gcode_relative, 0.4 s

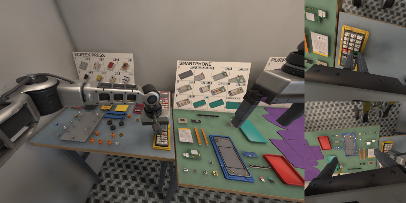R 289 -277 250, 0 0 -100, 0 100 0, 110. L 424 -41 37, -2 -18 -98, 13 97 -18, 12. Base. Camera 127 -3 440, 80 -3 -60, -3 -100 0

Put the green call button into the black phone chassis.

T2 G91 G1 X2.6 Y1.4 Z-0.9 A0.0 B0.0 C0.0 S7.5
